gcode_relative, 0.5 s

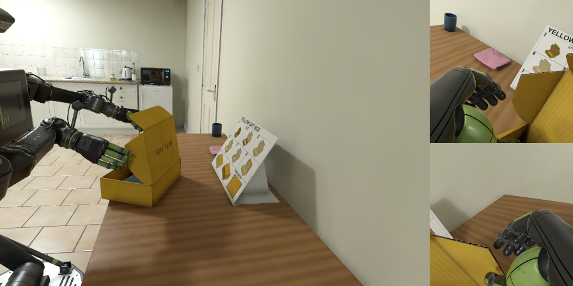R 480 -168 214, 78 35 -51, 47 -87 13, 31, tips 16 24 125, 23 71 126, 4 69 125, -13 77 122, -28 71 110. L 530 170 223, 66 -48 -58, -62 -78 -6, 57, tips 15 -11 125, 21 -82 126, 4 -83 126, -13 -83 122, -27 -85 110. Base. Camera 593 -999 511, 21 93 -29, 98 -20 5

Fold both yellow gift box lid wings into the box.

T1 G91 G1 X-5.6 Y-7.9 Z14.4 A-1.4 B4.9 C2.7 S56.6
T1 M100 (thumb) 0.0 -1.9 0.1
T1 M100 (index) -0.3 2.5 0.0
T1 M100 (middle) 0.0 5.3 0.2
T1 M100 (ring) 0.0 -1.1 -0.5
T1 M100 (little) 0.8 5.3 -0.7
T2 G91 G1 X-2.2 Y8.0 Z6.7 A0.4 B1.2 C-5.4 S56.8
